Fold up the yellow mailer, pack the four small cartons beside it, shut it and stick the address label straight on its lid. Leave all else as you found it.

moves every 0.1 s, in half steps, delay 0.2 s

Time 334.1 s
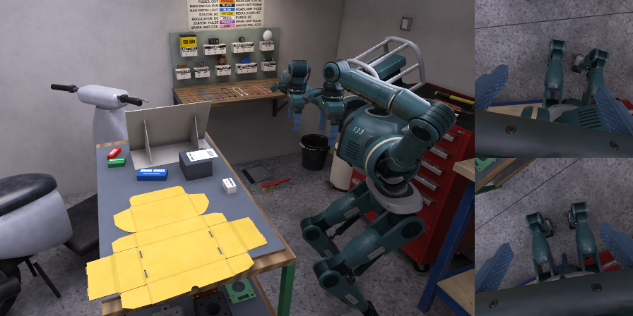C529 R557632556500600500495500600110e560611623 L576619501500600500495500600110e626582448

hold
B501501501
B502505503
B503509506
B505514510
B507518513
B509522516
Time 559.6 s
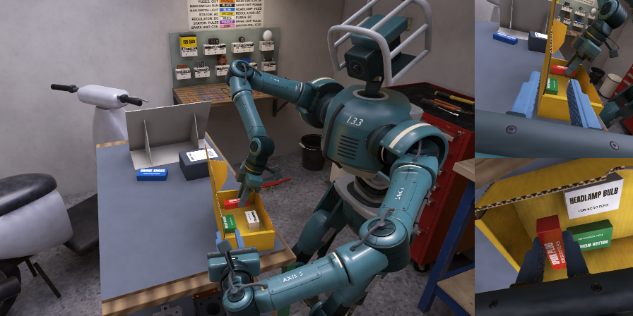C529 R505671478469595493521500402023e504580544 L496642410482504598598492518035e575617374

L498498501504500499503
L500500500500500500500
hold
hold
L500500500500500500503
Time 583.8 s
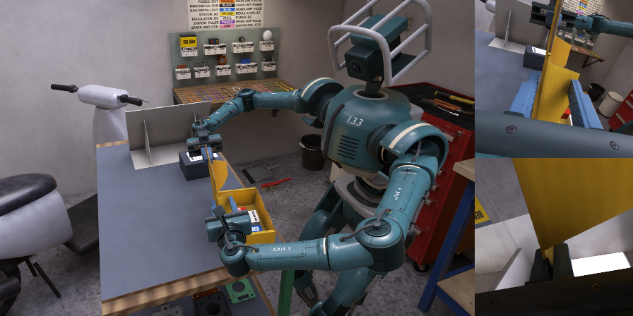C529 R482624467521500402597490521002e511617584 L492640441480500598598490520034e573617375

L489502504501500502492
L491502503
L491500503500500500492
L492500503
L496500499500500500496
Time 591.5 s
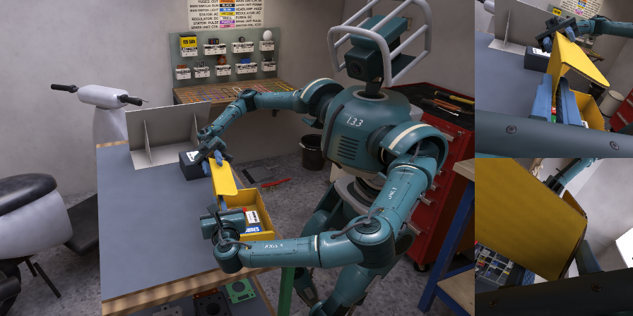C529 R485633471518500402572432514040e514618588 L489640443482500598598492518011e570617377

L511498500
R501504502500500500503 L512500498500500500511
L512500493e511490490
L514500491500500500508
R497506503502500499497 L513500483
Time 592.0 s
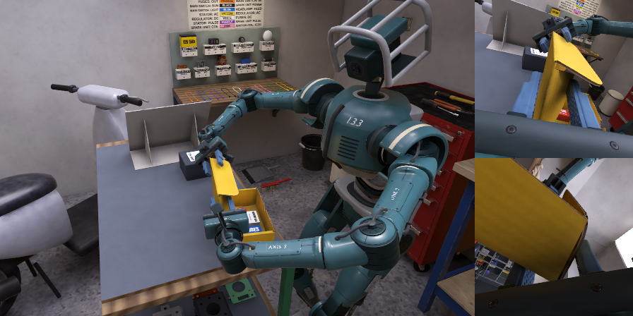C529 R486633471518500402572432514043e514619588 L492640442482500598598492517035e572616376

L513500476
L509500467
L507500459
L508500452
L508500446
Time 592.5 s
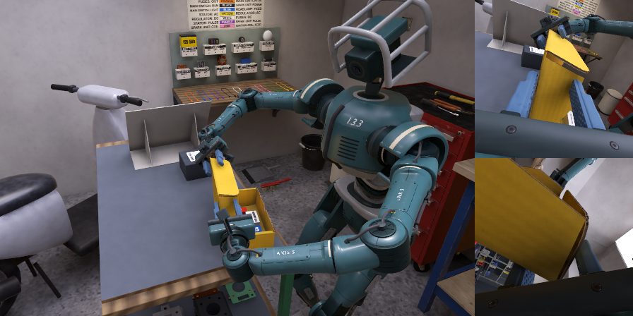C529 R486633471518500402572432513041e514618588 L495639434482499598598493518042e576616373

L508500446
L508500452
L506500464
L504500475
L502502489
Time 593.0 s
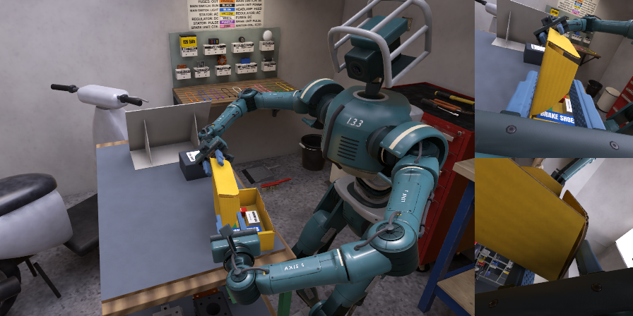C529 R486633471518500402572432513041e514618588 L498639421482499598598493518042e579616371

hold
L498500501
hold
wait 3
L497500503
hold
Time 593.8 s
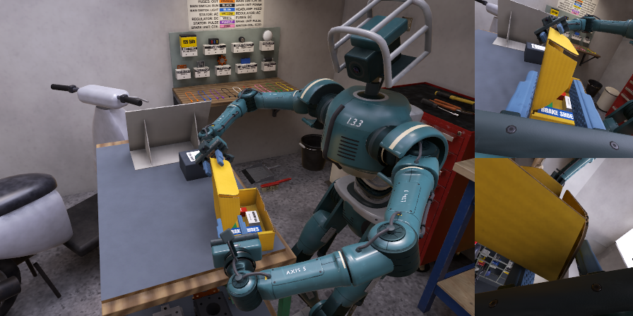C529 R486633471518500402572432513041e514618588 L498639419482499598598493518042e579616371

hold
hold
R506506504499500509500
R515506505497502516500
R524508506496502523500
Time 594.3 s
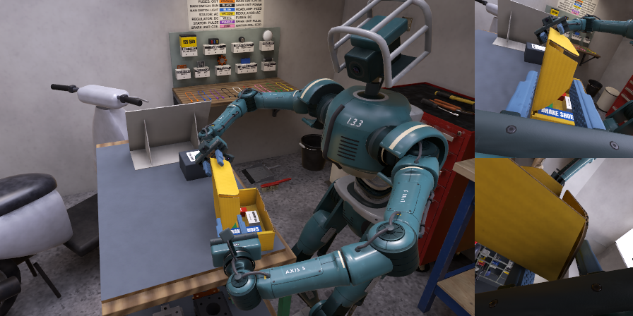C529 R486633471518500402573434514041e514619588 L498639420482499598598493517042e578616371

R528508507495500527500
R530510506496500529500
R530512506496500529500
R530514506496500529500e513504512
R528516507496500529500
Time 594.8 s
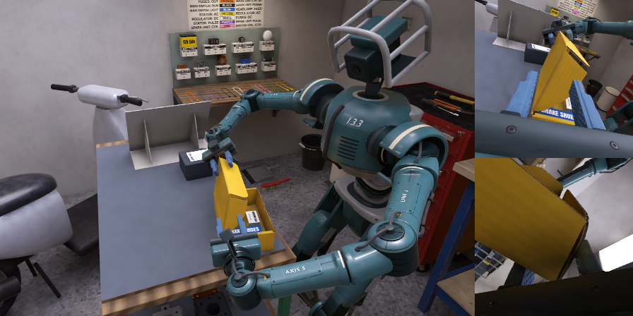C529 R494634473518500402587454516041e518621593 L498639420482499598598493517042e578616371

R528518507496500529500
R527520505496500529500
R525522506496500529500
R525524506496500529500
R524524506496500529500
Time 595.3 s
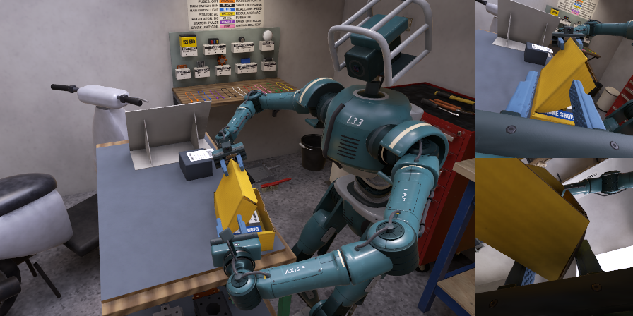C529 R502638474518500402596480518041e522623596 L498639420482499598598493517042e578615372

R521524505496500529500
R517522505496500525500
R510518503498500518500
R503512503
hold
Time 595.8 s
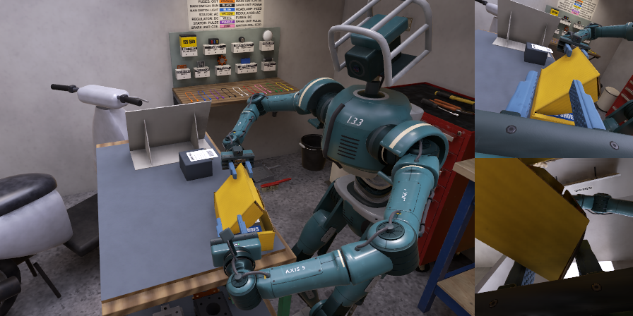C529 R508642475518500402598503518041e525627598 L498639420482499598598493517042e578615372

hold
hold
R501510502499502509500
R508518504498502518500
R512524504496500523500
R514528503495500527500
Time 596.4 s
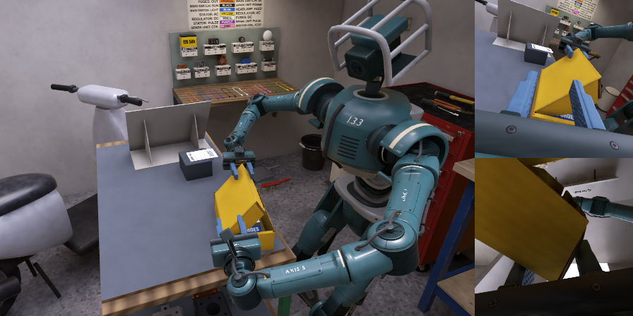C529 R510643475518500402598508518041e526628599 L498639420482499598598493518042e578615372

R514532503496502529500
R512532504496502529500
R510534503496500529500
R510534503496500529500e508516499
R507534502496502529500
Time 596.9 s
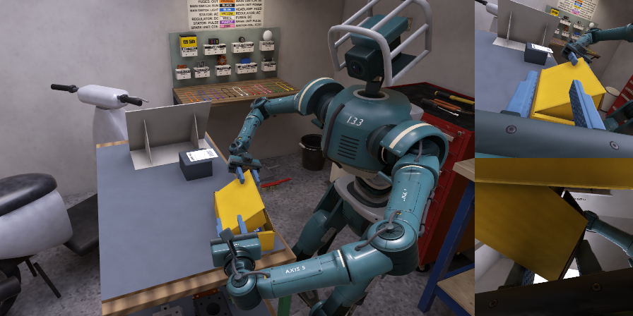C529 R514650476518500402593533517041e530633599 L498639420482499598598493518042e578615372

R507534502496502529500
R503528501496500523500
R500522500497500516500
R497514499499502509500
hold
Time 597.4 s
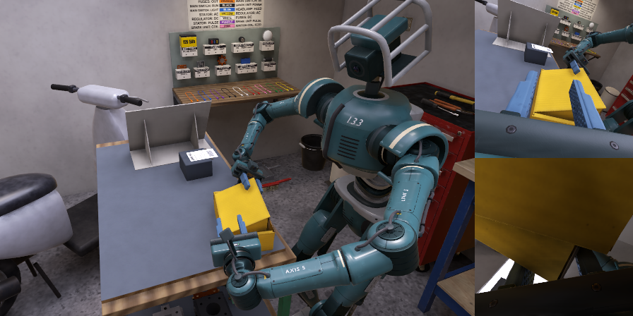C529 R517657477519500402582555516041e532638599 L498639420482499598598493518042e578616372

hold
hold
R496502499504502492505
R497500499508502482507
R500498500512502474500
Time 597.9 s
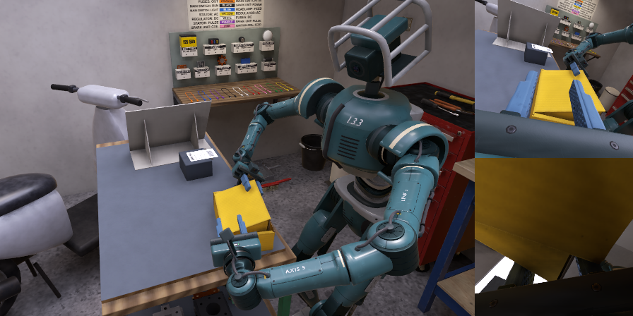C529 R517658477518501402582555516046e532638599 L498639420482499598598493518042e578616372

R503500501513502472505
R504500501515502471500
R505500502515502471505
R507502502513502472500
R507506502514502474500
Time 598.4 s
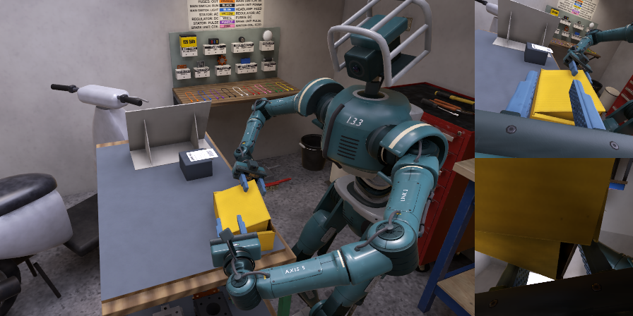C529 R518658477518508402593530519059e530632600 L498639420482499598598493518042e578616372

R506508500513502476500
R504510499510502481500
R504512499508502487500
R504512499505500492500
R503512501504500494500
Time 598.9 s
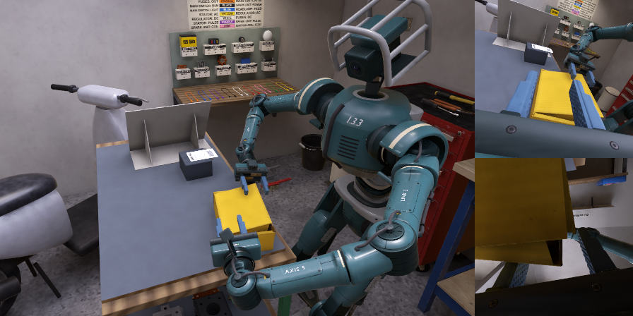C529 R519660477517515403598509519059e528628600 L498639420482499598598493518042e578616372

R503514501502500495500
R500516500
R500514500e496502495
R500512500
R500510500
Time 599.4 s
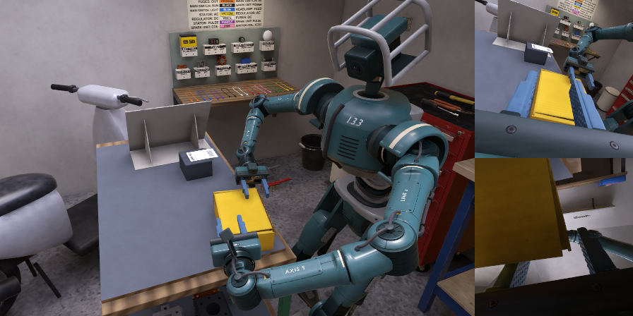C529 R520663477518516403598505519059e528629599 L498639420482499598598493518042e578616372

R500506500
hold
hold
R498490501
R499480503
R499472509
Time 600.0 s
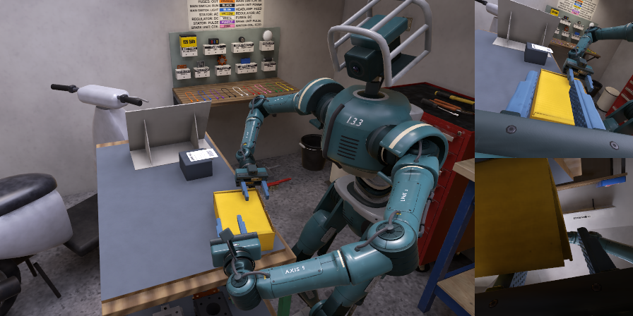C529 R520665477518516403598505519059e527629599 L498639420482499598598493518042e578616372

R499466515
R500468523
R499472528
R499480526
R498488518
